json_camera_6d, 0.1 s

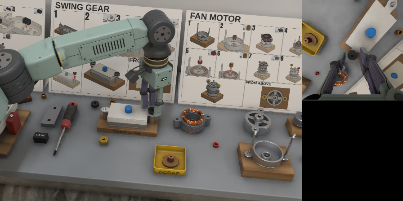R 5 16 948, -5 78 62, -53 -55 65, 37. Camera 686, 5 -78 -62
{"arm": {"position": [0.005, 0.016, 0.948], "rotation": [-0.850, 0.297, -0.436, -0.525, -0.551, 0.649], "gripper": 0.037}}

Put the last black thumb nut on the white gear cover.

{"arm": {"position": [-0.007, -0.002, 0.942], "rotation": [-0.648, 0.451, -0.614, -0.760, -0.434, 0.484], "gripper": 0.040}}
